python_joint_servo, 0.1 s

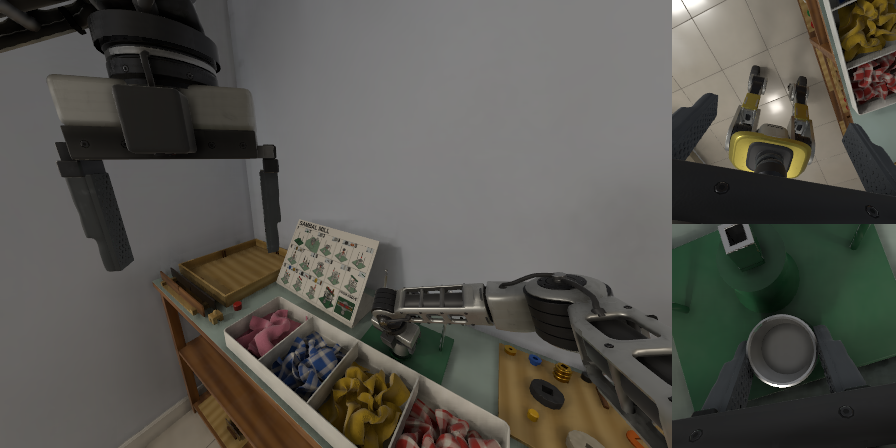R joints 82 42 -108 79 -122 73 110, 551 -348 889, 25 -42 -87, -87 -49 -1, 51. L joints 123 16 -73 86 -56 115 -97, 340 32 1316, 0 0 -100, 0 -100 0, 110. Torso joints 474. Base. Camera 129 -28 1393, 91 -28 -30, -29 -96 0
right.servo_j([1.429, 0.734, -1.883, 1.378, -2.134, 1.272, 1.924])
right.gripper.move(0.051)
left.servo_j([2.155, 0.276, -1.281, 1.499, -0.986, 2.004, -1.701])
left.gripper.move(0.110)
torso.move(0.474)
base.move(0.000, 0.000, 0.000)

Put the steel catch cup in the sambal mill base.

right.servo_j([1.419, 0.731, -1.885, 1.375, -2.141, 1.266, 1.931])
right.gripper.move(0.041)
left.servo_j([2.155, 0.276, -1.281, 1.500, -0.985, 2.004, -1.701])
